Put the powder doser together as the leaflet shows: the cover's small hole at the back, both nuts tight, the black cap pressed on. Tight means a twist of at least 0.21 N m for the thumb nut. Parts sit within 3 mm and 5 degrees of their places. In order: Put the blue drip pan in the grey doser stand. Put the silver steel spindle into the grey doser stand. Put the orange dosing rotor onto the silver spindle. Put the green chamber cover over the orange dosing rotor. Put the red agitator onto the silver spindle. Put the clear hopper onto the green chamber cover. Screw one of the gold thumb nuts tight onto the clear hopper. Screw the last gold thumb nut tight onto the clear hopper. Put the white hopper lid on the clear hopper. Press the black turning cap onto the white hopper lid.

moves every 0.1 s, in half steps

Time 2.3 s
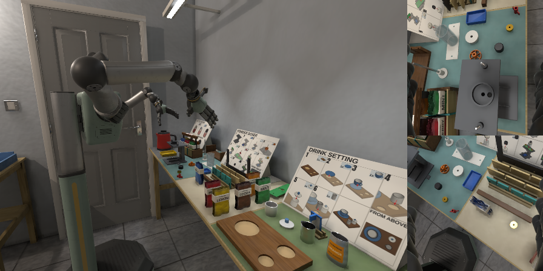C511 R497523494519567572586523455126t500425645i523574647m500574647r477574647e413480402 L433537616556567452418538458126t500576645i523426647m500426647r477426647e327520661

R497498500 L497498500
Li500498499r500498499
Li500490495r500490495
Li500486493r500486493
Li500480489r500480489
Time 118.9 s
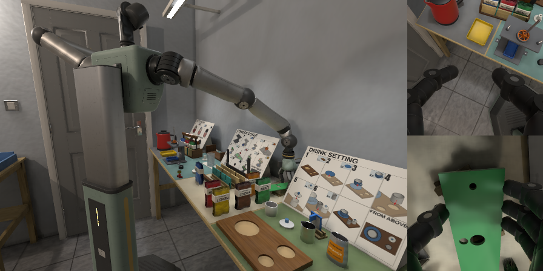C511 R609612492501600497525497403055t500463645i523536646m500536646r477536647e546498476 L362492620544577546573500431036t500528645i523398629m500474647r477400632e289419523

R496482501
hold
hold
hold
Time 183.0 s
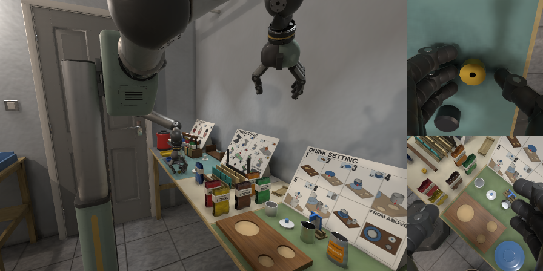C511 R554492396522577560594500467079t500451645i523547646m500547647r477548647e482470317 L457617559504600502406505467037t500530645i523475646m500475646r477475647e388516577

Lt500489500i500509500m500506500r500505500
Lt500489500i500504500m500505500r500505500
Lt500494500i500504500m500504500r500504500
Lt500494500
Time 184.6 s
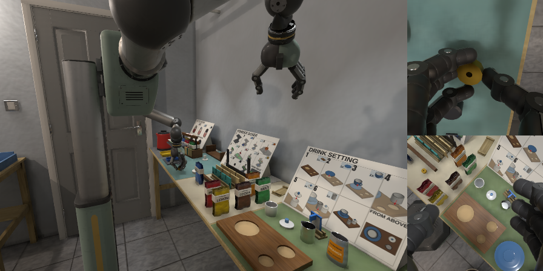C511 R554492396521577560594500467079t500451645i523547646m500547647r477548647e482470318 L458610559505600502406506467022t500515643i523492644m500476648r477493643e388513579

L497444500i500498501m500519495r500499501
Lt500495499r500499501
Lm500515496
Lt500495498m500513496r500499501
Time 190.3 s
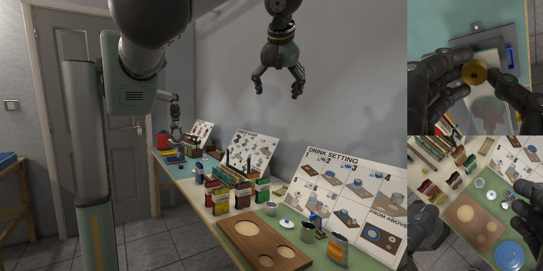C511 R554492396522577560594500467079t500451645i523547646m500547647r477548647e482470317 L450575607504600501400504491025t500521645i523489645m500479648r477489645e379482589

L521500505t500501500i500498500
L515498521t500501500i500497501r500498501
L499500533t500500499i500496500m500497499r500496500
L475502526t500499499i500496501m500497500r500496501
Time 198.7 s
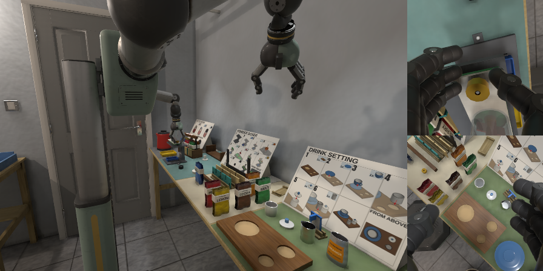C511 R553492396522577560594500467079t500451645i523547646m500547647r477548647e482470317 L452576602504600501400504491028t500524645i523478646m500478647r477478646e380483589

L509498533
L500498537
L493498545
L489500543t500494499
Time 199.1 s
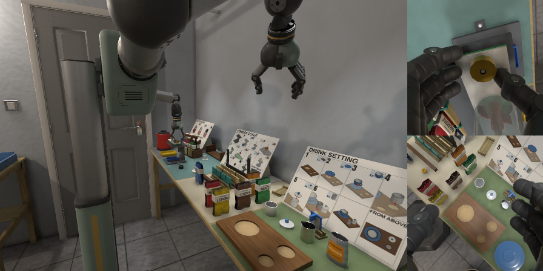C511 R554492396522577560594500467079t500451645i523547646m500547647r477548647e482470317 L451576610504600500400504491032t500528645i523478646m500478647r477478647e382485589

L471502529t500493499
L454502509t500497500
L454500484
L465500463
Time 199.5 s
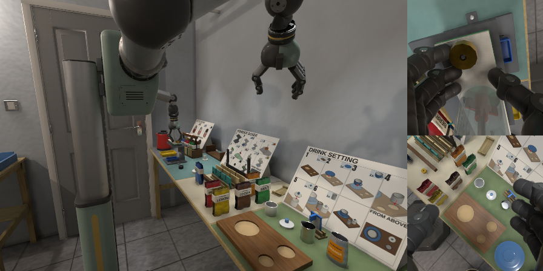C511 R554492396521577560594500467079t500451645i523547646m500547647r477548647e482470317 L446576611505600501401505491028t500523645i523466648m500477647r477478647e377478589

L479502451t500501500i500511498
L488504440t500501500i500515498
L496504434i500514498m500514498
L504500442i500503500m500519497
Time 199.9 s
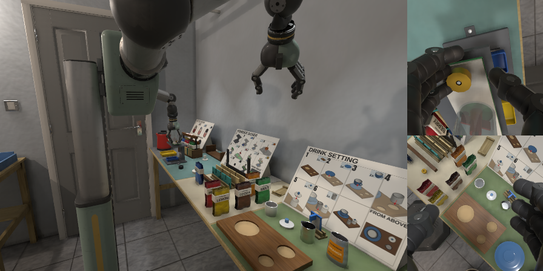C511 R554492397521577560594500467079t500451645i523547646m500547647r477548647e482470317 L446576602505600502401506491035t500524645i523481646m500472648r477466649e375475589

L518502460i500499500m500518496r500509498
L530498500i500497500m500505498r500515497
L533498525m500498500r500513497
L525498534m500496501r500506498
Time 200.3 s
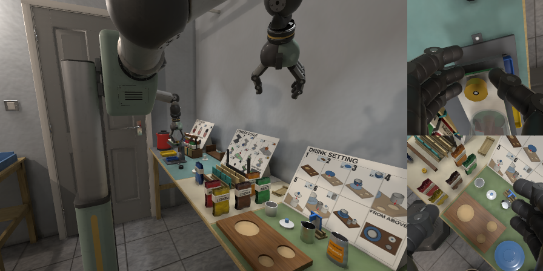C511 R553492396522577560594500467079t500451645i523547646m500547647r477548647e482470317 L452576602505600501400505491026t500524645i523478646m500480646r477480646e380483589

L512500536r500500501
L499500536r500497501
L493500545
L489500543t500494499
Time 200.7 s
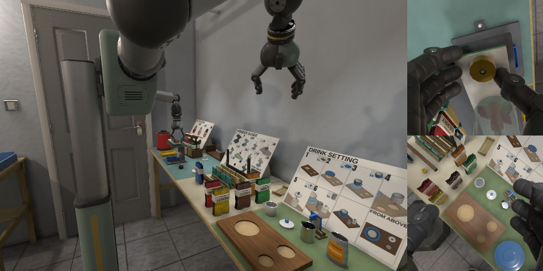C511 R553492396522577560594500467079t500451645i523547646m500547647r477548647e482470317 L451576610504600500400504491031t500527645i523478646m500478646r477478646e382486589

L471502529t500494499
L454502509t500495499
L455502486t500498500
L464502465
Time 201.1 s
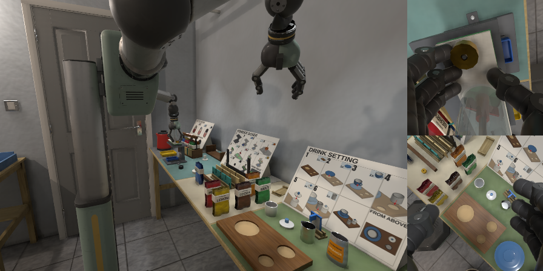C511 R554492396521577560594500467079t500451645i523547646m500547647r477548647e482470317 L446576611505600501401505491027t500522644i523467648m500477646r477478646e377479589

L478502449t500502500i500510498
L486504438i500514498
L495504432t500502500i500514498m500513498
L504500442i500503500m500519497
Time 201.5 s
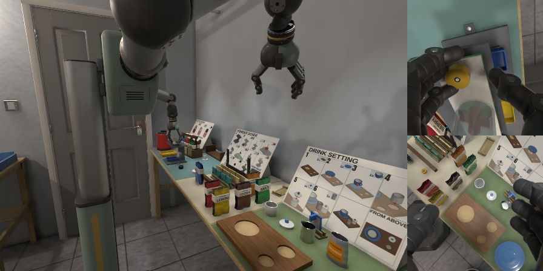C511 R554492397521577560594500467079t500451645i523547646m500547647r477548647e482470317 L446576604505600503401506489040t500523644i523480646m500465648r477472648e375475589

L522500452i500499500m500521496
L529498479m500516496r500511498
L519498519i500498501m500502500r500511499
L503500538500498500500m500496501r500505499
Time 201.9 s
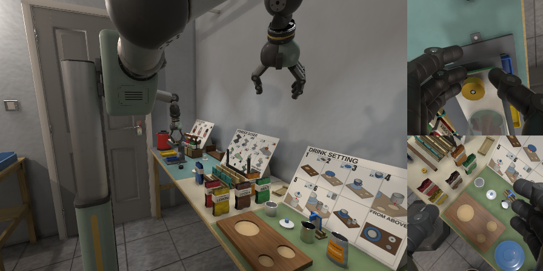C511 R553492395522577561594500467079t500451645i523547646m500547647r477548647e482470317 L450576602504600501401504491023t500524644i523478647m500483645r477479647e379482589

L494500532500484500500m500494502r500501500
L494500519500470500500r500499500
L494498509500462500500r500498500
L497498500500460500500
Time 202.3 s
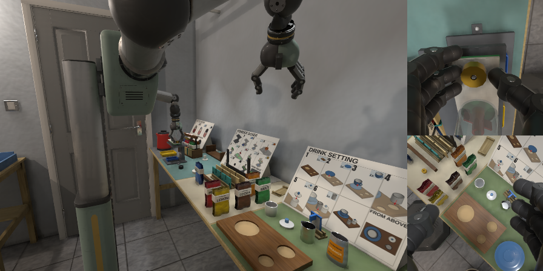C511 R554492396521577560594500467079t500451645i523547646m500547647r477548647e482470317 L449576607504600501405504468028t500524644i523478647m500477647r477478646e379483589

L498498497500460500500t500501501
L499498498500462500500
L500498500500462500500
L500500500500464500500
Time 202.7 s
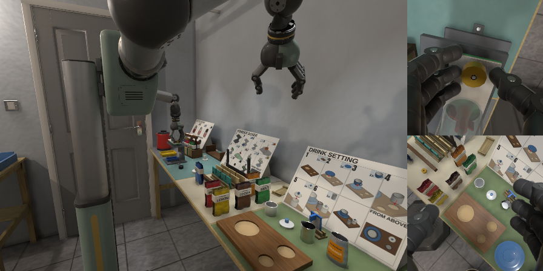C511 R554492396522577560594500467079t500451645i523547646m500547647r477548647e482470317 L450576606504600502418504442029t500525645i523478647m500477647r477477646e380484589

L499500498502478499500
hold
L498498497500500500500
hold
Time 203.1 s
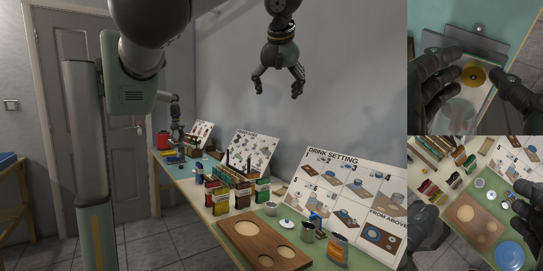C511 R554492396522577560594500467079t500451645i523547646m500547647r477548647e482470317 L450576606503600503422505437029t500524645i523478647m500477647r477477646e379484589

L498500501
hold
Lt500497500i500503500m500502500r500501501
L497500500500498500500t500494500i500506500m500506500r500505501
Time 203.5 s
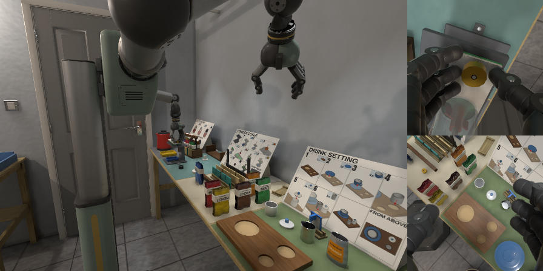C511 R554492396522577560594500467079t500451645i523547646m500547647r477548647e482470317 L450576606503600503422504437028t500523645i523479647m500478647r477478647e380484589

Li500506500r500508500
Lt500494500i500506500m500501500r500506500
Lt500500499i500506499m500500499r500506499
Lt500493498i500503499m500506498r500503499
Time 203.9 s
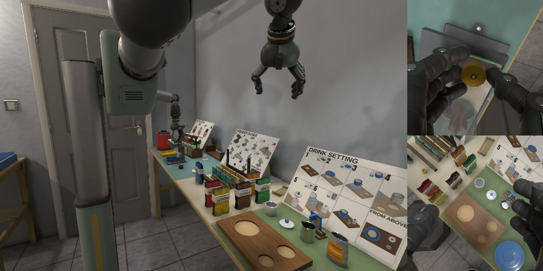C511 R554492396522577560594500467079t500451645i523547646m500547647r477548647e482470317 L450576606503600503423504437025t500521645i523486647m500478647r477485647e380484589

L500500500500498500500t500482493i500507497m500513496r500508497
Lt500472487i500512495m500519494r500512495
Lt500471485i500512495m500520493r500512495
Lt500472485i500509496m500523492r500509496
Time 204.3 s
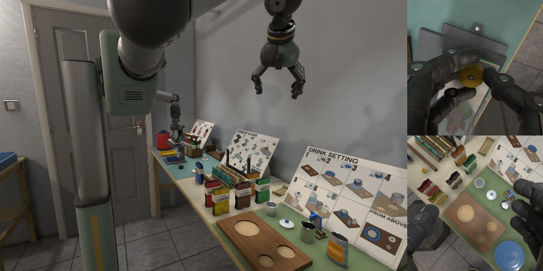C511 R553492396522577560594500467079t500451645i523547646m500547647r477548647e482470317 L449576606503600502423504436021t500516644i523496643m500477647r477496642e380484589

Lt500474486
Lt500475487m500526491r500501500
L501498504502502499500t500476488i500500501m500525492
L501498504502516499500t500477489
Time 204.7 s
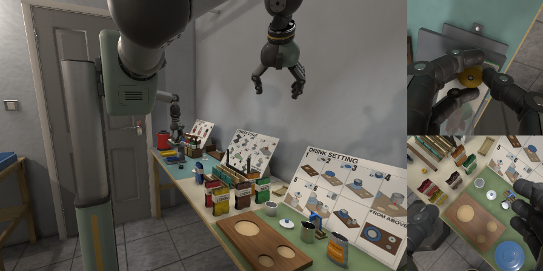C511 R554492396521577560594500467079t500451645i523547646m500547647r477548647e482470318 L449576606503600503422504438019t500515644i523500641m500477647r477499641e380484589

L501498504500530500500i500499501m500524492
L501498504500536500500t500481490m500522492
L500498507500538500500t500482491m500517494r500499501
L500498507502538499500t500485493i500498501m500515495r500497502
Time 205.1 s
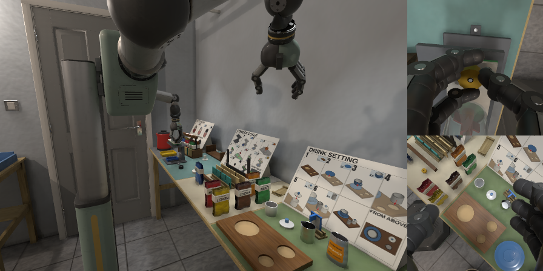C511 R554492396522577560594500467079t500451645i523547646m500547647r477548647e482470317 L449576605503600502408504461014t500512643i523499642m500480647r477500641e380484589

L500498507502536499500t500486494m500515496
L500498507500536500500t500487495i500497502m500515496r500495503
L500498507499536498500t500488495m500515496
L500500507500538497500t500489496i500498501m500514496
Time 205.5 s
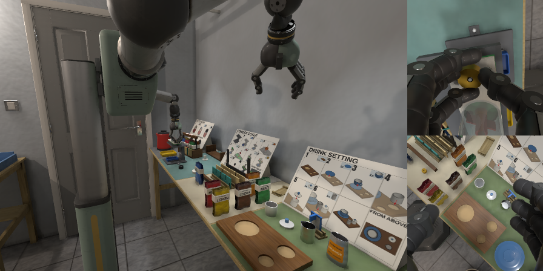C511 R554492396522577560594500467079t500451645i523547646m500547647r477548647e482470318 L449576606504600500401504486014t500512643i523497644m500480648r477499642e379483589

L502498506502534499500t500491496i500498501m500513496r500495502
L504498505502522499500t500492497i500498501m500512496r500496502
Lt500493497i500497501m500511497r500497501
L501498504t500494498m500510497r500497501
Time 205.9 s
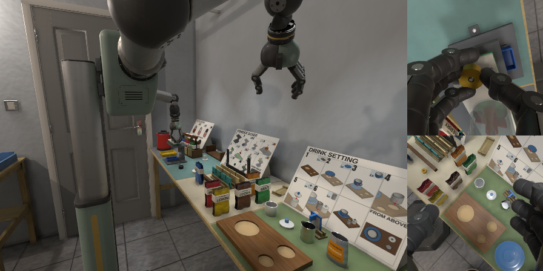C511 R554492396522577560594500467079t500451645i523547646m500547647r477548647e482470318 L449576606504600500400504500015t500513644i523494644m500480648r477495644e379482589

Lt500494498i500498501m500509497
Lt500495498m500507498
Lt500498499i500501500m500503499r500500501
Lt500499500m500501500r500501500
Lt500499500i500500499m500501500r500499500
Lt500499499m500501499
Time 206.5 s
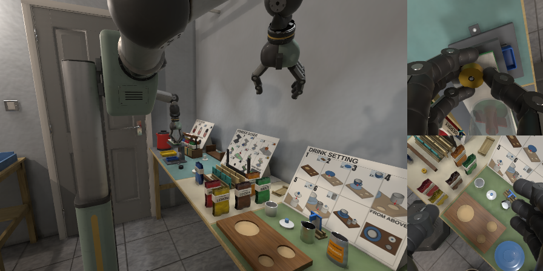C511 R554492396522577560594500467079t500451645i523547646m500547647r477548647e482470318 L449576606504600500400504499022t500517645i523494644m500477649r477494645e379482589

Lt500499499i500498500m500500499r500498500
Lt500502499i500496500m500498499r500496500
Lt500506499i500490501m500495499r500490500
Lt500509499i500487501m500496499r500487501
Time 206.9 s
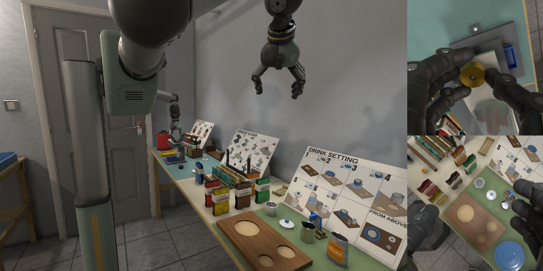C511 R554492396522577560594500467079t500451645i523547646m500547647r477548647e482470317 L449576606505600500400505499025t500518644i523490645m500476648r477490644e379482589

Lt500508500i500489502m500499499r500489502
Lt500504501i500493502m500502500r500493502
Lt500501501i500496501m500503500r500496501
hold
Lt500499500
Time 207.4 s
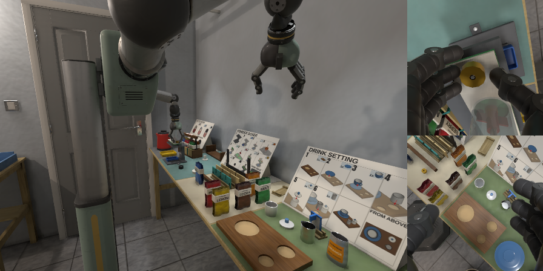C511 R554492396522577560594500467079t500451645i523547646m500547647r477548647e482470317 L449576606505600500400505500030t500525645i523478647m500477647r477478647e379482589

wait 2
L499498498500498500500
L498500501500490500500
L499502506500484500500
L498502504500488500500
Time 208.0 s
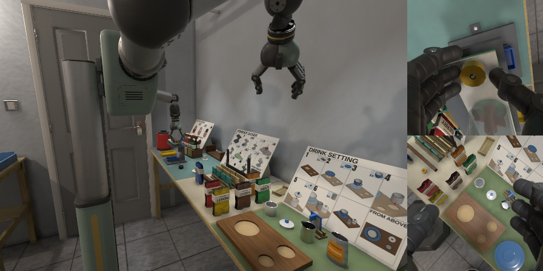C511 R554492396522577560594500467079t500451645i523547646m500547647r477548647e482470317 L449576607504600501400504493030t500524645i523478647m500477647r477478647e379483589

hold
hold
Lm500501499
L501500502
L511500504t500500501m500502499
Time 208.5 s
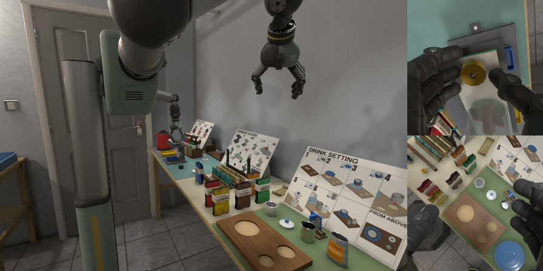C511 R554492396522577560594500467079t500451645i523547646m500547647r477548647e482470317 L449576607504600501400504491030t500524645i523478647m500477647r477478647e380483589

L520500507m500501500
L511500519
L497502532
L473504527t500496499
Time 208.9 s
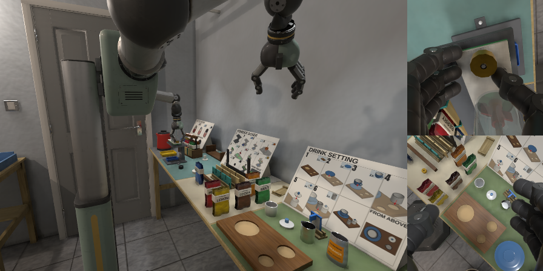C511 R554492396522577560594500467079t500451645i523547646m500547647r477548647e482470318 L451576610504600501400504491031t500527646i523478647m500478646r477478647e382486589

L453504510t500497499
L453504487
L463504467
L476504451t500502500i500510498
